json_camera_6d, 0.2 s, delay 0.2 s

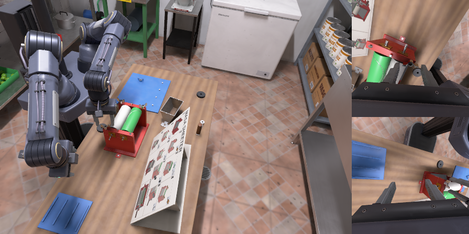R -365 159 804, -11 30 95, -3 -95 30, 72. L -302 24 979, -8 67 73, -99 2 -13, 52. Base. Camera 933, 8 -67 -73
{"right": {"position": [-0.365, 0.159, 0.804], "rotation": [-0.994, -0.002, -0.112, -0.031, -0.954, 0.297], "gripper": 0.072}, "left": {"position": [-0.302, 0.024, 0.979], "rotation": [0.101, 0.739, -0.666, -0.991, 0.017, -0.131], "gripper": 0.052}, "base": [0.000, 0.000, 0.000]}

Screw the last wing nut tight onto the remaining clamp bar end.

{"right": {"position": [-0.365, 0.159, 0.804], "rotation": [-0.994, -0.002, -0.112, -0.031, -0.954, 0.297], "gripper": 0.072}, "left": {"position": [-0.294, -0.014, 0.985], "rotation": [0.334, 0.714, -0.616, -0.939, 0.197, -0.281], "gripper": 0.052}, "base": [0.000, 0.000, 0.000]}
